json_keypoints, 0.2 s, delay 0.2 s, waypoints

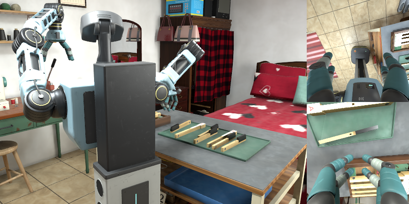R 364 -539 120, 0 0 -100, -12 99 0, 19, tips 19 -18 131, 19 18 131, -19 17 131, -19 -17 131. L 475 60 429, 0 0 -100, 0 -100 0, 112, tips 19 66 131, 19 -66 131, -19 -66 131, -19 66 131. Base. Camera -874 406 520, 81 -54 -23, -56 -83 0
{"right": {"points": [364.5, -539.0, 240.3, 366.9, -558.1, 120.3, 362.0, -519.3, 120.4], "thumb": [18.6, -17.6, 131.4], "index": [18.6, 17.6, 130.9], "middle": [-18.6, 17.1, 130.8], "ring": [-18.6, -17.2, 130.9]}, "left": {"points": [475.1, 59.6, 548.8, 474.8, -6.1, 428.7, 474.8, 125.6, 428.9], "thumb": [18.6, 66.1, 131.0], "index": [18.6, -66.1, 131.0], "middle": [-18.6, -66.1, 131.0], "ring": [-18.6, 66.1, 131.0]}, "base": [0.0, 0.0, 0.000]}

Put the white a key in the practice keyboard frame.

{"right": {"points": [336.6, -559.4, 242.0, 331.3, -578.5, 122.1, 339.9, -540.9, 121.9], "thumb": [18.8, -18.0, 131.3], "index": [18.6, 17.3, 131.0], "middle": [-18.6, 17.4, 130.9], "ring": [-18.6, -17.3, 131.1]}, "left": {"points": [474.7, 60.3, 548.6, 474.6, -5.6, 428.6, 474.6, 126.1, 428.6]}, "base": [0.1, -0.2, 0.001]}
